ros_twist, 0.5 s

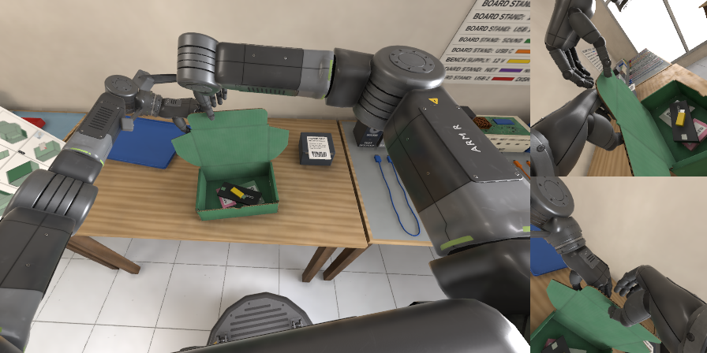R 574 53 1074, 17 -3 -98, 98 7 17, 28, tips 15 25 124, 20 68 125, 4 68 125, -13 69 121, -27 71 110. L 594 87 979, -1 -42 -91, 2 90 -43, 30, tips 15 -24 124, 21 -69 126, 4 -69 125, -13 -70 122, -28 -72 109. Base. Head -9 51. Camera 78 -11 1412, 60 -10 -79, -16 -99 0

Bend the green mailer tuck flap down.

right_twist: {linear: {x: -0.003, y: 0.002, z: 0.001}, angular: {x: 0.02, y: 0.00, z: 0.03}}
right_gripper: {position: 0.022}
right_thumb: {thumb_x: 0.000, thumb_y: 0.010, thumb_z: 0.000}
right_index: {index_x: 0.003, index_y: -0.008, index_z: 0.000}
right_middle: {middle_x: 0.000, middle_y: -0.008, middle_z: 0.000}
right_ring: {ring_x: 0.000, ring_y: -0.010, ring_z: -0.001}
right_little: {little_x: 0.000, little_y: -0.010, little_z: 0.000}
left_twist: {linear: {x: 0.000, y: 0.000, z: 0.000}, angular: {x: 0.00, y: 0.00, z: 0.00}}
left_gripper: {position: 0.030}
left_thumb: {thumb_x: 0.000, thumb_y: 0.000, thumb_z: 0.000}
left_index: {index_x: 0.000, index_y: 0.000, index_z: 0.000}
left_middle: {middle_x: 0.000, middle_y: 0.000, middle_z: 0.000}
left_ring: {ring_x: 0.000, ring_y: 0.000, ring_z: 0.000}
left_little: {little_x: 0.000, little_y: 0.000, little_z: 0.000}
cmd_vel: {linear: {x: 0.000, y: 0.000}, angular: {z: 0.000}}
head: {pan: 0.00, tilt: 0.00}
